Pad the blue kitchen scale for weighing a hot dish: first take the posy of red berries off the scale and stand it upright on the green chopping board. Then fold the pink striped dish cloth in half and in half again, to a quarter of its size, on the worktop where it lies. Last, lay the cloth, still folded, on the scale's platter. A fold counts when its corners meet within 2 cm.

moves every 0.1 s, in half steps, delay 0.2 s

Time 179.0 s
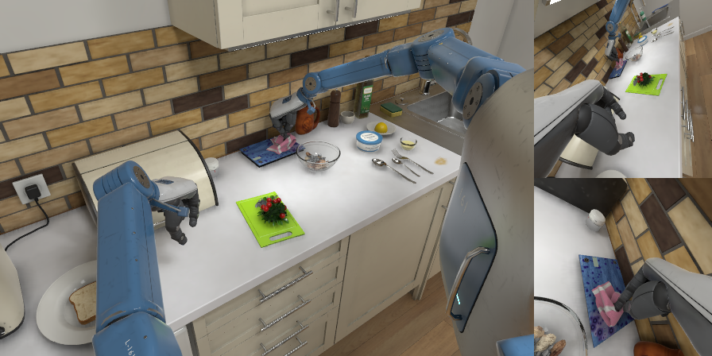C535 R514698602504598519402501519000t507569672i526556672m509565588r486562579l468560572e619587523 L447665431503599510471510405020t521463677i522404678m509438605r486443594l470445585e472616295

Rt515504500i499503501
hold
hold
hold
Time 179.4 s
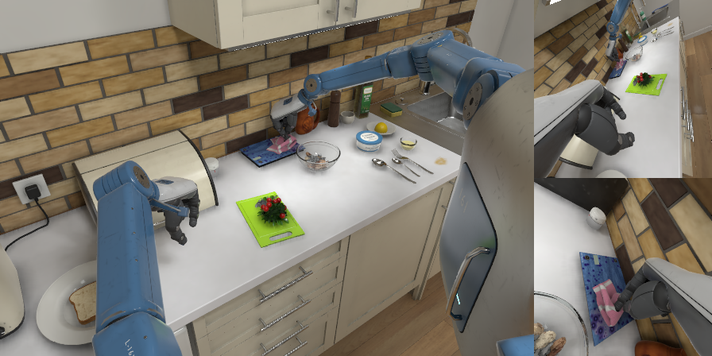C535 R515699602504598519402500519000t507569672i527555672m509565588r486562579l468560572e618589523 L447665431503599510471510405020t521463677i522404678m509438605r486443594l470445585e472616295

hold
R501496498
hold
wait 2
Rt513501501i499507503m500499502r500499501l501499501
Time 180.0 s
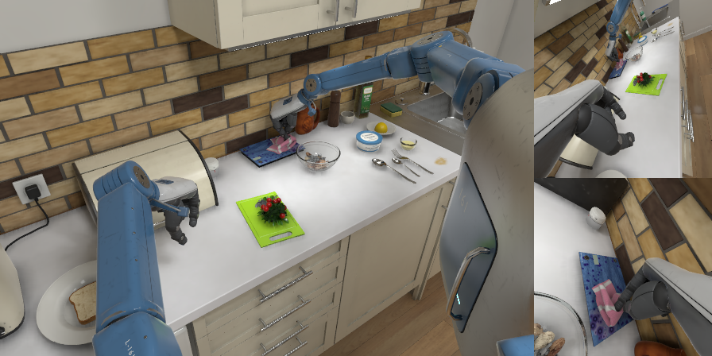C535 R515699603504598519402501519000t507569672i527555672m509565588r486562579l468560572e618589523 L447665431503599510471510405020t521463677i522404678m509438605r486443594l470445585e472616296

R505494496t514488503i497521506m500500503r500497506l500500504
R507494497t513473505i495535507m500495510r500497511l501497509
Rt513474504i494540507m500498514r500497511l501497507
R507496497t517464506i494544508m500498511r500499507l501499504
Ri497522502m500501506l500500502
R507496497t502493501i500505501m500501503r500500502l500500502
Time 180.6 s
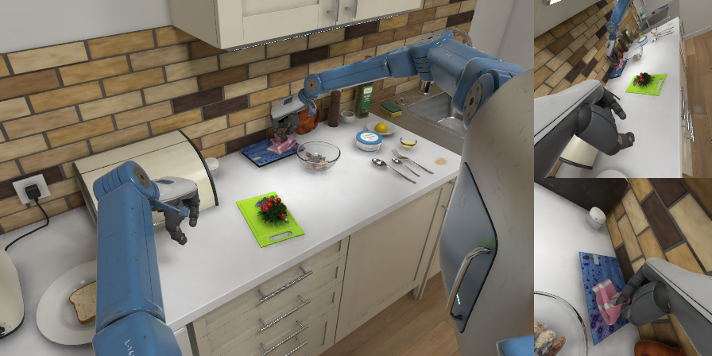C535 R515699603504598519402501519000t514550675i523581677m509561599r486558590l469557580e618589523 L447665431503599510471510405020t521463677i522404678m509438605r486443594l470445585e472616295

R507494497t499502500i500498500l500500502
R507494497t498503500l501500502
R507494497t499502500i500497500
R507496497l501499501
